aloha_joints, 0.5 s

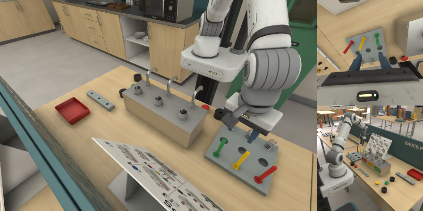R joints -32 44 81 11 61 38, 560 353 197, -16 10 -98, -22 -97 -6, 50. Torso joints 580. Base. Camera 903 322 556, -55 -46 -70, -63 78 -2
[-0.555, 0.760, 1.411, 0.193, 1.065, 0.666, 0.45, 0.580, 0.000, 0.000, 0.000]

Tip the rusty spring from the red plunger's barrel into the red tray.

[-0.393, 0.729, 1.462, 0.406, 1.192, 0.676, 0.45, 0.580, 0.000, 0.000, 0.000]
